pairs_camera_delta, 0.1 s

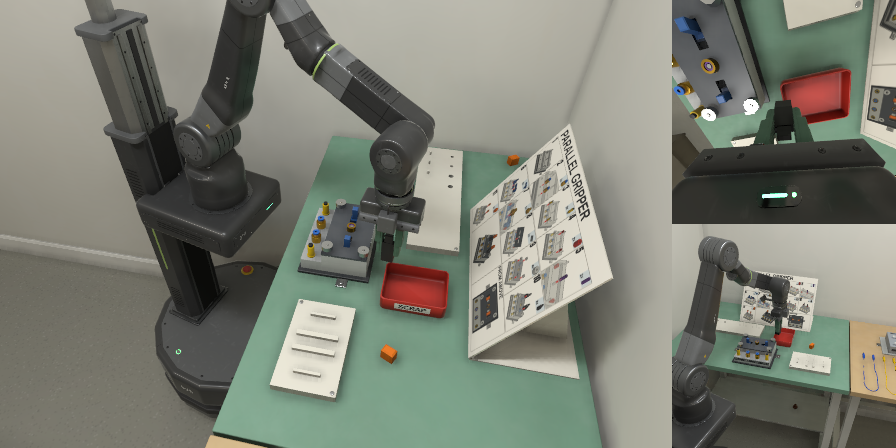R 103 45 928, 1 74 68, 94 22 -26, 23. Base. Camera 774, -1 -73 -68

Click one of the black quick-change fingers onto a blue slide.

position x=-22 y=-49 z=+35 rotation rx=+0.5 ry=-2.6 rz=-2.4 grip=-23 | base forward=+0 left=+0 turn_left=+0.0
